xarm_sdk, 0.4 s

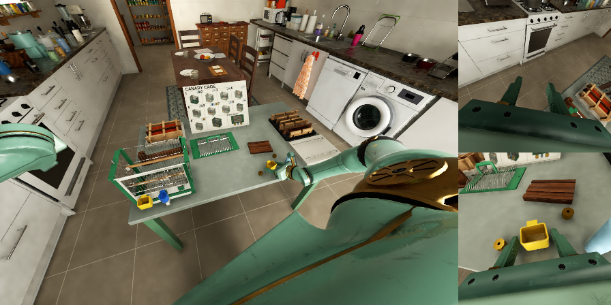R 408 -517 23, 82 4 -57, 5 -100 0, 64. L 623 257 374, 71 41 -57, 50 -86 1, 50. Base. Head -33 47. Camera 103 -43 696, 57 -36 -74, -54 -84 0
right.set_servo_cartesian([408.5, -517.1, 23.3, 179.9, -55.5, 3.1])
right.set_gripper_position(498)
left.set_servo_cartesian([623.3, 257.3, 374.0, 179.2, -55.3, 30.8])
left.set_gripper_position(384)
base.move(0.0, 0.0, 0.0)
head.move(-32.5, 47.4)

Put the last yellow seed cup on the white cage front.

right.set_servo_cartesian([414.3, -517.1, 18.5, 179.7, -55.4, 3.1])
left.set_servo_cartesian([623.3, 257.3, 373.9, 179.2, -55.3, 30.9])
base.move(-0.3, -0.1, 0.0)
